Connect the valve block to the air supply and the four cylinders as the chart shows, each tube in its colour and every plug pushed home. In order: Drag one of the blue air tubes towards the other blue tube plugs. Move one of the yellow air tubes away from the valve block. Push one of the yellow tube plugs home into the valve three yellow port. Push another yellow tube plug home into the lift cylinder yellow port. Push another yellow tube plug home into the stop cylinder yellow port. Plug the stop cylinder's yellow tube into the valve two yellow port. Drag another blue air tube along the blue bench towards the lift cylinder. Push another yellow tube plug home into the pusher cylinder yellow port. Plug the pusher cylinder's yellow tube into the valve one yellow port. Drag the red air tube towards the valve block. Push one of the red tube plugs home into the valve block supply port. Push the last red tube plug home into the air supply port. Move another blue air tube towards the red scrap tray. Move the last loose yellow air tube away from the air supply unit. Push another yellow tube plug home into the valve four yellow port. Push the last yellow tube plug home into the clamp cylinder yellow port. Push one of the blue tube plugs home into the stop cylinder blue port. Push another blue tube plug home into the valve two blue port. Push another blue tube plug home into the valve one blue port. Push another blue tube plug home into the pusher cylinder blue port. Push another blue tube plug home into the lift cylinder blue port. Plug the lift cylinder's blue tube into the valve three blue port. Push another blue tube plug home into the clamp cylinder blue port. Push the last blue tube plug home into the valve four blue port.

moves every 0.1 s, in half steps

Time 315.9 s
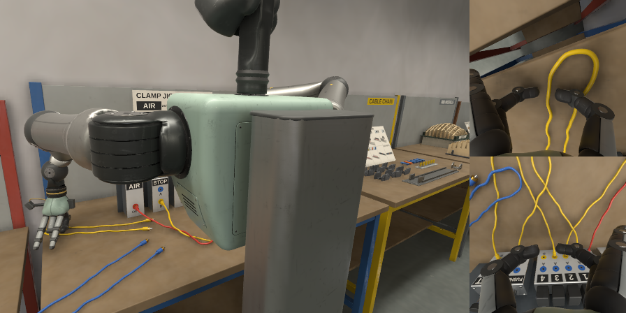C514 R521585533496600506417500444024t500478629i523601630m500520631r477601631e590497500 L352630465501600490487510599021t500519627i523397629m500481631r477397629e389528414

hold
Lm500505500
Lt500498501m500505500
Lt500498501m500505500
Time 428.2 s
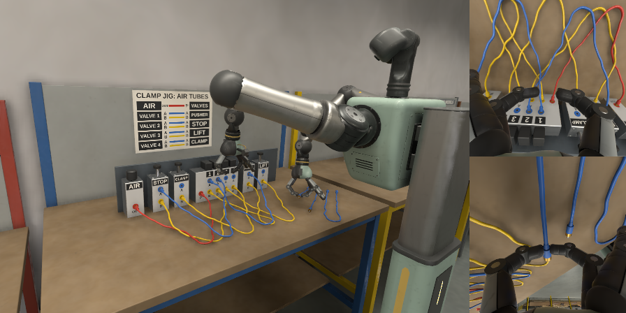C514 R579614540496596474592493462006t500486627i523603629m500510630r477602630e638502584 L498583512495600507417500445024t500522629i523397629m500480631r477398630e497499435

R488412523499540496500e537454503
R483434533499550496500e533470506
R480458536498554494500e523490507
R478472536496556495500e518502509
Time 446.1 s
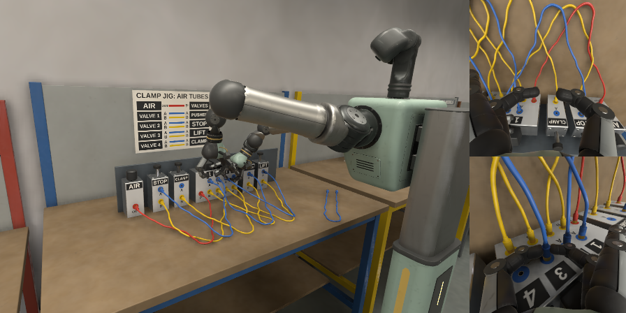C514 R495606561446582481431444453009t500484628i523596635m500510631r477603628e608530560 L481584500495600507416500446024t500522629i523397629m500480631r477398630e498506424

R501498508m500501500r500501499
R502498506t500500499
Rt500498499m500502499
Rt500493501i500501499m500508499r500499501
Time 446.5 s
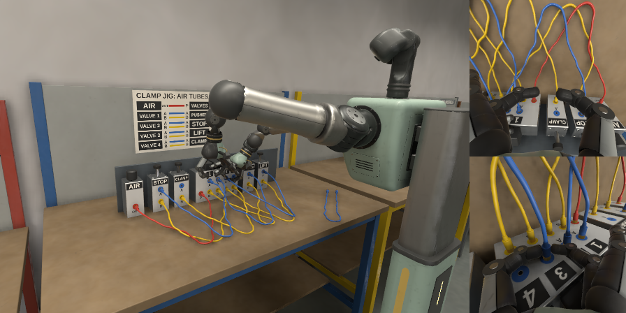C514 R495606561446582481432444453012t500482627i523597634m500512630r477604628e608530561 L481584500495600507416500446024t500522629i523397629m500480631r477398630e498506424

R505494503t500491502i500504497m500511499r500499502
R515482502499504498500t500493501i500505496m500508500r500498502
R530470501t500498501m500504501
R556458497501502496500t500501500m500500501r500501499
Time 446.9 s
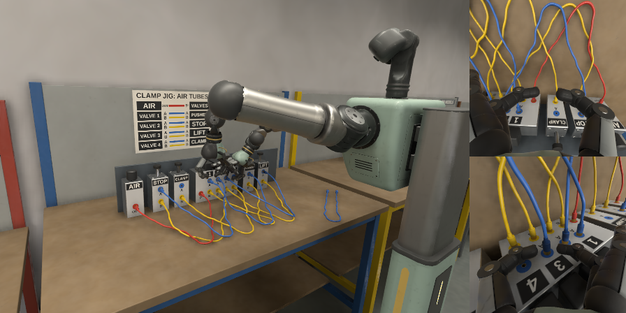C514 R499602561446583483431445453027t500476629i523601630m500521630r477600632e611528565 L481584500495600507416500446024t500522629i523397629m500480631r477398630e498506424

R584454492502502493500t500502500r500503498e558458565
R603460493503500491500t500502500i500501499e570462568
R615468493503500491500r500501499e576472562 Le501496502
R621476491503500491500e581480558
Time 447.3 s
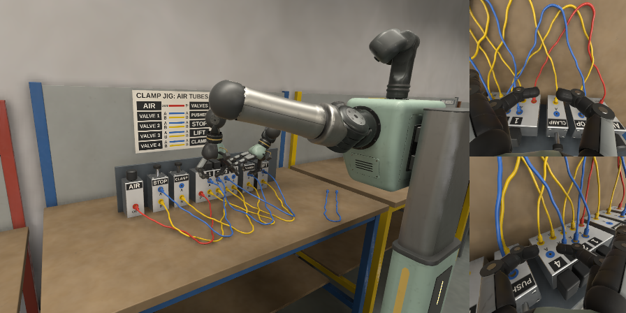C514 R521594560451586486427451452025t500478629i523602630m500520631r477603629e627521580 L481584500495600507416500446024t500522629i523397629m500480631r477398630e498506424

R620474494503498491500e578472547 L503496503
R622480493503498491500 L519502507503506501500
R620478494503500491500 L536502520503514501500
R618476494505500490500 L562504537503520501500
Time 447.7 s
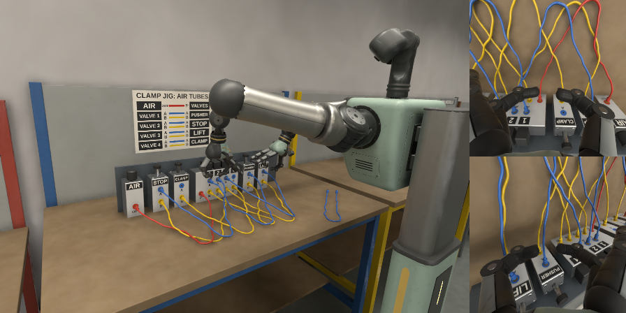C514 R544590559455589488425456451024t500478629i523602629m500520631r477602629e646516590 L485584503495600508413500450024t500522629i523397629m500480631r477398630e498505425

R622480493505498488500 L586510554505522503500
R620480494503498489500e572472517 L597512562505522503500
R620478494503500491500 L602512564504522501500
R622476495505500490500 L605512566504522501500e501470582
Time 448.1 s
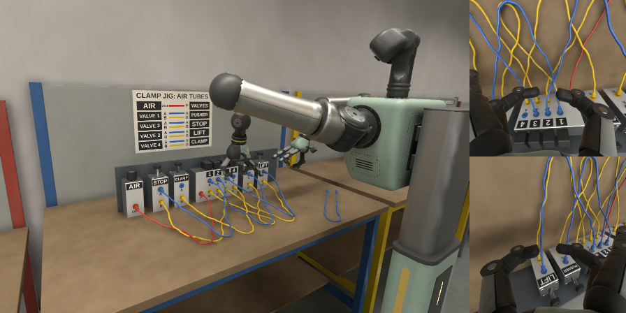C514 R573585558462592492422464449024t500478629i523602629m500520631r477602629e663510595 L507588518495599512406500467023t500522629i523397629m500480631r477398630e497501436

R621480497505500488500 L602512564504522499500e504472587
R618482507503500489500 L602512564504522499500e507480590
R616486522505498488500 L603514568506522498500e514486598
R610492543505498488500 L600514571506522500500e519488601
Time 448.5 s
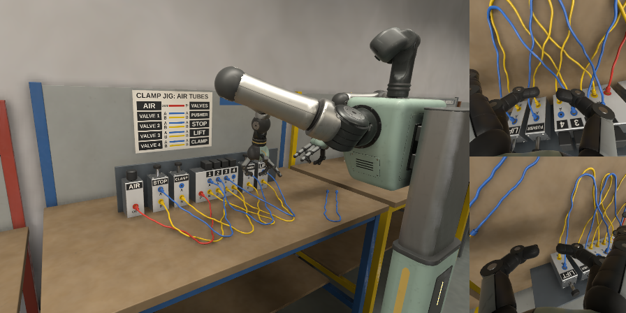C514 R598582561469595495420471447024t500478629i523602629m500520631r477602629e683506595 L529591532498599516401501483023t500522629i523397629m500480631r477398630e499496456

R603496562504500486500e596482484 L595514575506522498500e527494605
R597500574504500486500e592484479 L587514582504522499500
R588502579507500487500e578482475 L578516589504522499500
R587504582507500487500e571484473 L574518594506522498500
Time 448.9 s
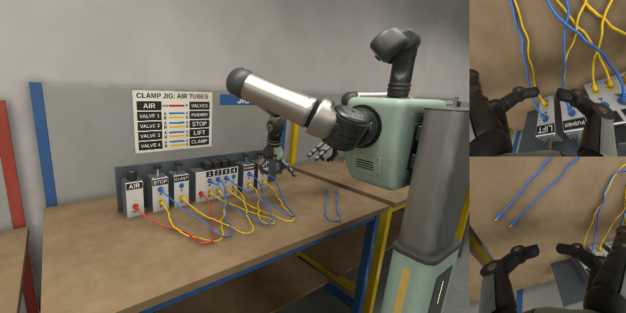C514 R618582578478597499418480446024t500478629i523602629m500520631r477602629e704503591 L548595551501598518400501499023t500522629i523397629m500480631r477398630e506494480

R586502580507500487500e564482471 L568520596506520498500
R586502580507502487500e556482472 L566520597505520496500
R584502580507502487500e547494477 L564518595505520496500
R581502577507500489500e540510481 L564518595506520498500
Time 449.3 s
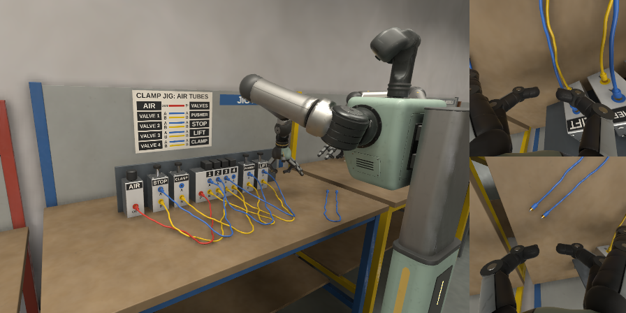C514 R637583596486599503416489446024t500478629i523602629m500520631r477602629e717501584 L562599573506598520401503515023t500522629i523397629m500480631r477398630e517498499

R578502574507500489500e533510483 L565520599506522498500
R568502562505500490500e521498487 L564518595505520496500
R553500548505500490500e510494493 L557518587503518497500
R536498533505500490500e499492498 L548514573504516499500
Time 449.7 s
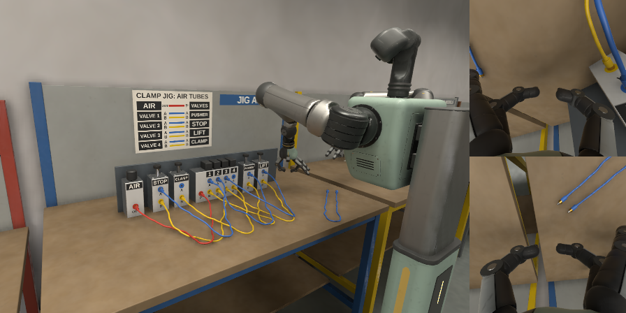C514 R651584609492600506416496446024t500478629i523602629m500520631r477602629e724502581 L576604594511597521405505529023t500522629i523397629m500480631r477398630e533504515

R521498519504502492500 L540510559506514498500
R509496508 L527506540506514498500
R502496499501500497500 L514502523504512499500
L505500509
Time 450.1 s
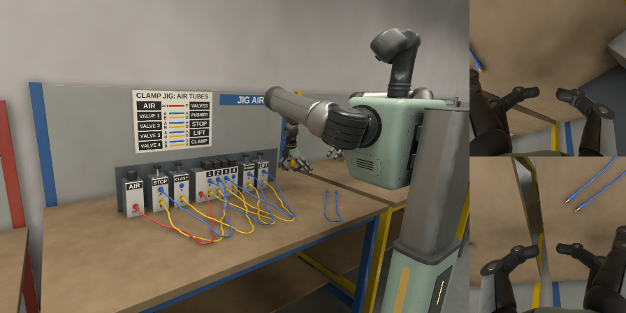C514 R653584611495600507416499446024t500478629i523602629m500520631r477602629e724501581 L582605602514597522408505538023t500522629i523397629m500480631r477398630e542507521

R499498496502500499500 L502500499
hold
hold
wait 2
R497498497 L496498495
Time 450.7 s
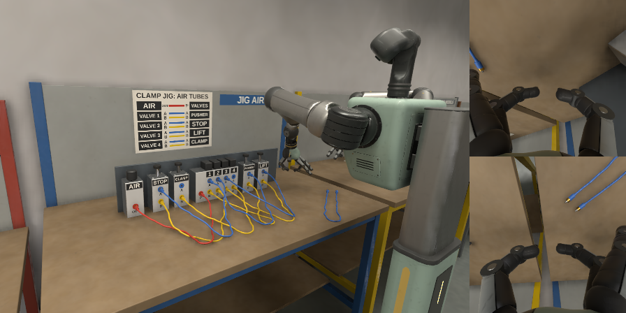C514 R653584611495600508416500446024t500478629i523602629m500520631r477602629e724501581 L582606602514596522408505538023t500522629i523397629m500480631r477398630e542508522

R496498495 L496498493
R496498495
hold
hold
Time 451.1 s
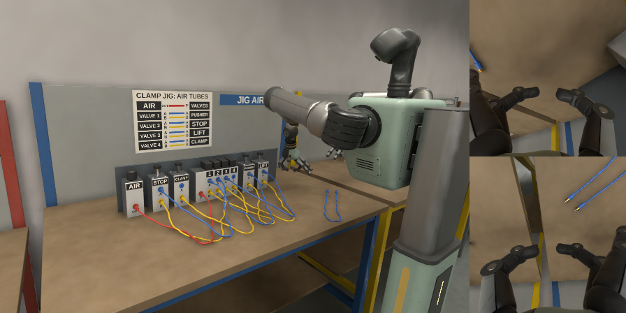C514 R653584611495600508416500446024t500478629i523602629m500520631r477602629e723501581 L581606602514596522408505538023t500522629i523397629m500480631r477398630e542508521

hold
B498498500
B492491500
B482481500
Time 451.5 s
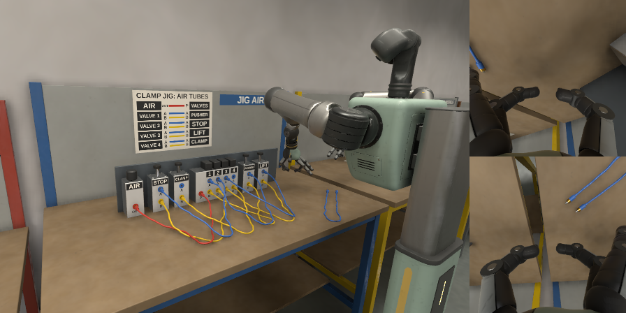C514 R655584610496600507416500446024t500478629i523602629m500520631r477602629e726501581 L584606601515596522408505538023t500522629i523397629m500480631r477398630e544508521

L507496496 B472472499
B464464499
B461459499
B458456499
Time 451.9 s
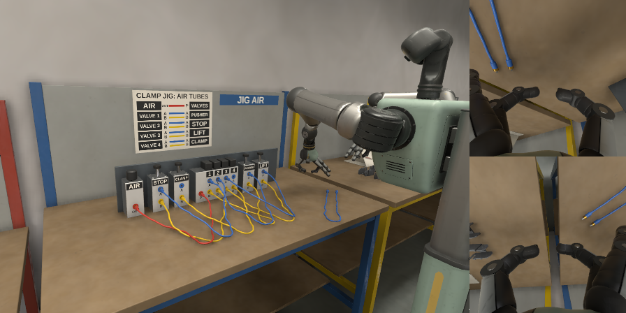C514 R675584606495600508416500447024t500478629i523602629m500520631r477602629e746501576 L604605597514596522408505539023t500522629i523397629m500480631r477398630e564507517

B459457499
B464462499
B470469499
B478477500
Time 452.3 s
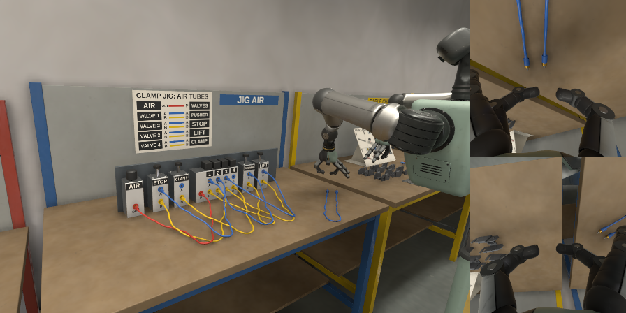C514 R701584602495600508415500447024t500478629i523602629m500520631r477602629e769501572 L629605594514597522408504539023t500522629i523397629m500480631r477398630e587508513

B488487500
hold
hold
hold
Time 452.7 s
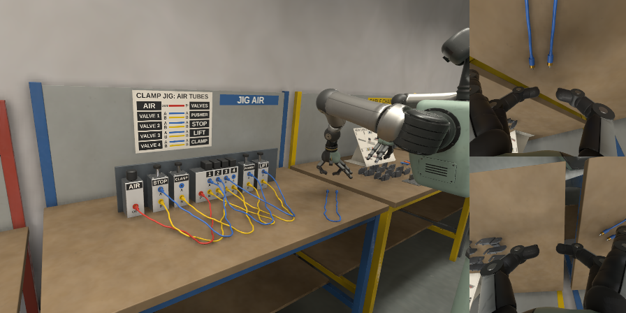C514 R702584602495600507415500447024t500478629i523602629m500520631r477602629e773501572 L631606593514596522408505539023t500522629i523397629m500480631r477398630e591508513

hold
L509494495500502500500
hold
hold
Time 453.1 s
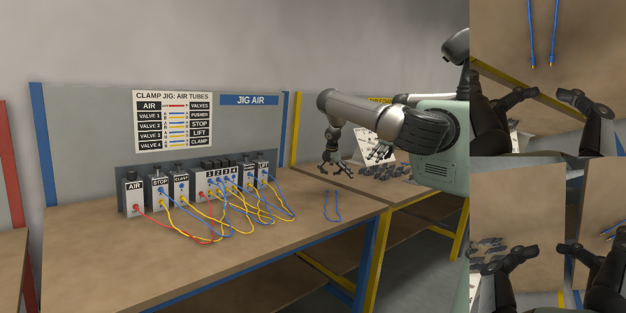C514 R703584602495600508415500447024t500478629i523602629m500520631r477602629e774501571 L632605593514597522408505540023t500522629i523397629m500480631r477398630e591508513

hold
L495500497
hold
L501504496
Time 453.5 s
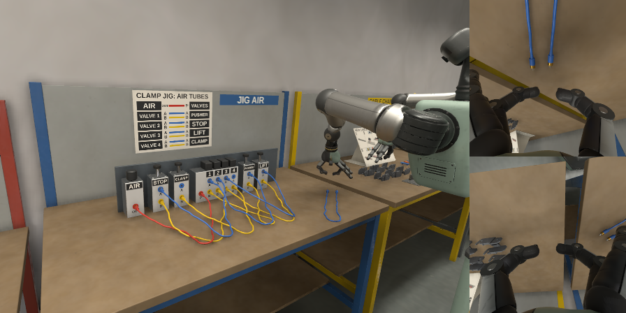C514 R703584602495600508415500447024t500478629i523602629m500520631r477602629e773501572 L631606593515596522408505539023t500522629i523397629m500480631r477398630e591508513

L502518493
L501530491500498500500
L498530494
L497524497
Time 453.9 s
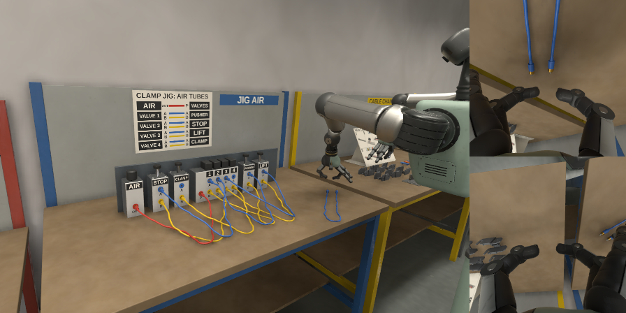C514 R703584602495600508415500447024t500478629i523602629m500520631r477602629e773501572 L632612592514597522408505539023t500522629i523397629m500480631r477398630e591511513

hold
L501500497
hold
hold
hold
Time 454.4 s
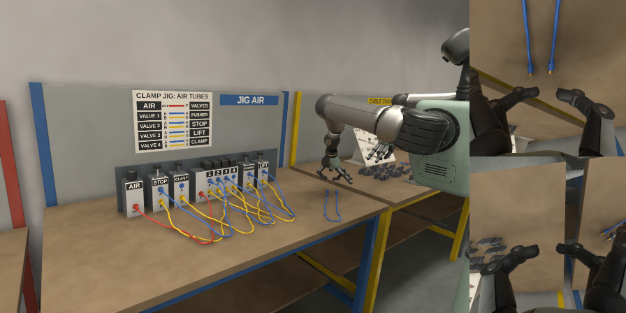C514 R703584602495600508415500447024t500478629i523602629m500520631r477602629e774501572 L632613592514597522408505539023t500522629i523397629m500480631r477398630e591512514

L496512495
L496526493
L498538492
L498544492502498499500
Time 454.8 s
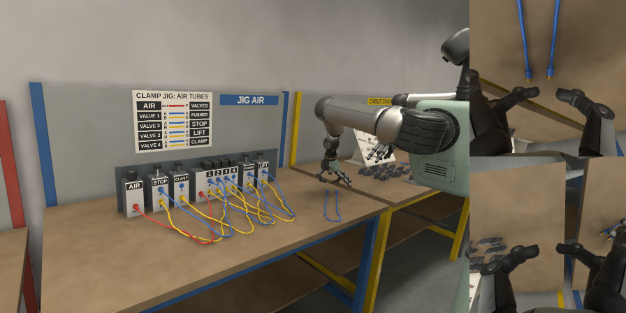C514 R703584602495600508415500447024t500478629i523602629m500520631r477602629e773501572 L631618592514597522408505539023t500522629i523397629m500480631r477398630e591516514

L498546492
L496542493
L498534494
L501526496
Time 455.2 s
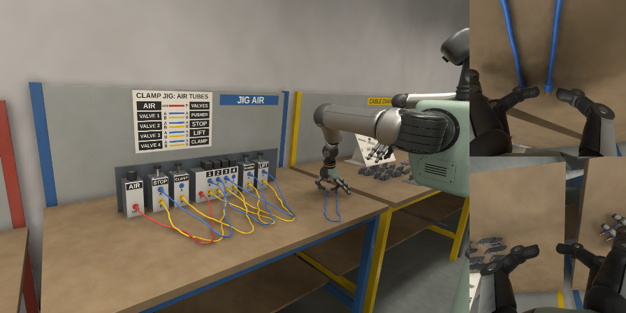C514 R703584602495600508415500447024t500478629i523602629m500520631r477602629e773501572 L631627591515596522408505538023t500522629i523397629m500480631r477398630e591522514

L501520497
L499514498
hold
hold
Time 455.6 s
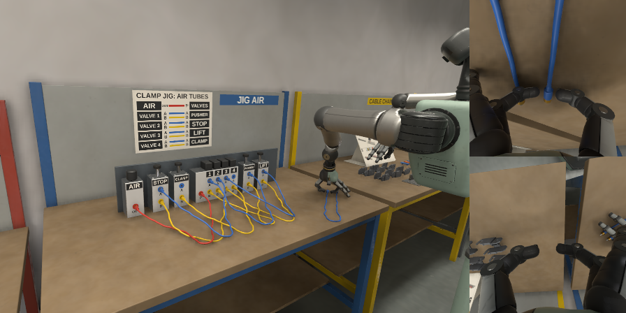C514 R703584602495600508415500447024t500478629i523602629m500520631r477602629e774501572 L631630591515596523408505538023t500521628i523397629m500480631r477398630e592524514

hold
Lt500501501m500500499
L498504494t500498501m500504500
Lt500497501m500505500
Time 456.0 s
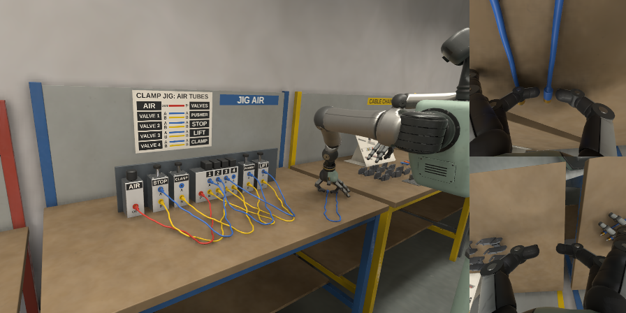C514 R703584602495600508415500447024t500478629i523602629m500520631r477602629e773501572 L631630591514596523408505538022t500521628i523397629m500481630r477398630e592524514

L499504492t500496501
Lm500505500
Lt500497501m500505500
Lm500505500
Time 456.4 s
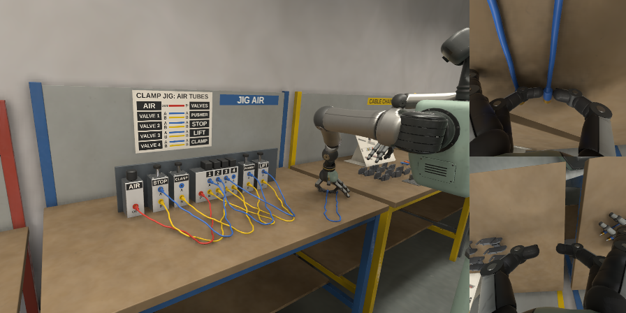C514 R703584602495600508415500447024t500478629i523602629m500520631r477602629e773501572 L631630591514596523408505538013t500517628i523397629m500487631r477398630e591524514

Lt500497501m500505500
Lt500501500m500501499
Lt500494497i500502502m500512493r500503502
L501506496t500487492i500504504m500522484r500506505
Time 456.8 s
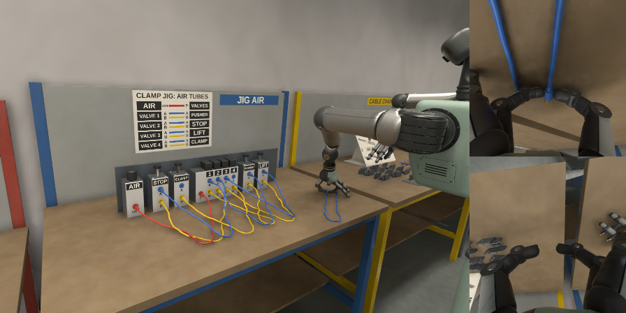C514 R703584602495600508415500447024t500478629i523602629m500520631r477602629e773501572 L631630591514596523408505538010t500517628i523398629m500489630r477398630e591524514

Lt500482488i500506505m500528477r500506505
Lt500483489i500506505m500526479r500506505
Lt500482489i500506505m500527479r500506505
Li500506505r500507505
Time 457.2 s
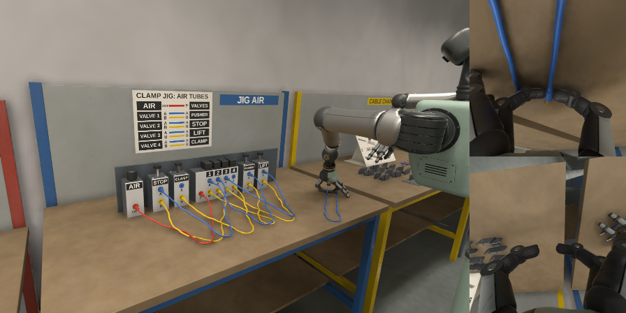C514 R703584602495600508415500447024t500478629i523602629m500520631r477602629e773501572 L631631591515596522408505538006t500515627i523400631m500491629r477405636e591524514

Li500506505r500507504
Li500495496r500489491
Li500493493
hold
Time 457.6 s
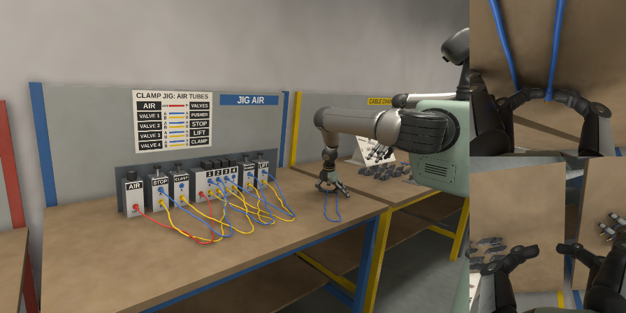C514 R703584602495600508415500447024t500478629i523602629m500520631r477602629e773501572 L631631591515596522408506538006t500515627i523397629m500491629r477401633e591524514

hold
Li500498498
Li500499499
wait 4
L498480494499498498500
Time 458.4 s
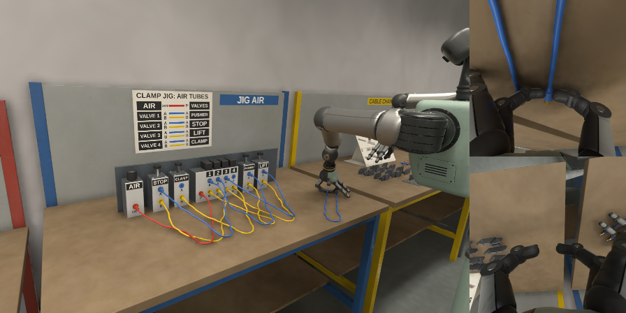C514 R703584602495600508415500447024t500478629i523602629m500520631r477602629e773501572 L631631591515596523408505538006t500515627i523397629m500491629r477396628e591524514

L491454490499496496500e490468495
Re497502503 L471430482499492496500
R498498494500502500500 L454420473499490496500
R485504492503510501500 L440422462496488495500e442452457
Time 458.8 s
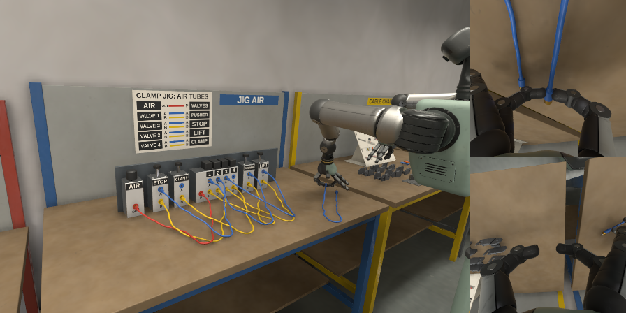C514 R703584602495600507415500447024t500478629i523602629m500520631r477602629e773502572 L625619587515596522406508533006t500515627i523397629m500491630r477396628e584516510

R464506492505520503500 L434418462498486494500e445442452
R441520485505530503500 L428424458498486494500e443450445
R419526482506536505500 L427428460498486492500
R405530480506540505500e405482536 L424432457496486489500
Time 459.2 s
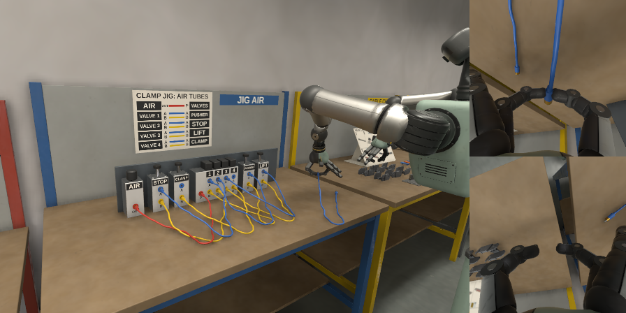C514 R693587600495599511407500463024t500478629i523602629m500520631r477602629e763499577 L612604580517596523404511524006t500515627i523397629m500491630r477396628e570505497

R404532480508540504500e393486534 L423440455496486487500
R404532480508540504500e386496530 L418442453495484485500
R405532478508540504500e384504524 L420450454497484484500
R403532478508542504500e378508518 L428456458497486484500
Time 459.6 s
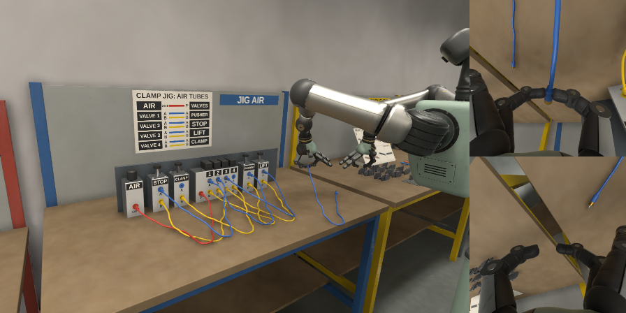C514 R669596596498598518400499496024t500478629i523602629m500520631r477602629e738497583 L593590570525594524403523510006t500515627i523397629m500491630r477396628e559501481

R405530480508540504500e379514509 L440466464498488486500
R408532481508540504500e377524501 L456474474498490488500
R413536483508538504500e382528493 L473484481499492490500
R431540486507532502500 L487492492
